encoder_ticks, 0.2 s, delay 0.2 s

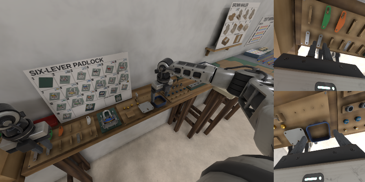R joints 66 58 -74 86 -102 85 -157, 476 -355 55, 0 0 -100, 6 -100 0, 91. L joints 98 47 -121 103 -90 64 -122, 431 229 43, 0 0 -100, 7 -100 0, 21. Torso joints 404. Base. Camera 117 -36 487, 70 -32 -64, -42 -91 0
2803,2713,1205,3029,887,3011,265,91,3164,2583,668,3219,1025,2775,665,21,404,0,0,2048

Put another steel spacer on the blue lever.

2803,2712,1205,3028,887,3011,265,91,3158,2577,665,3215,1016,2772,666,21,404,0,0,2048
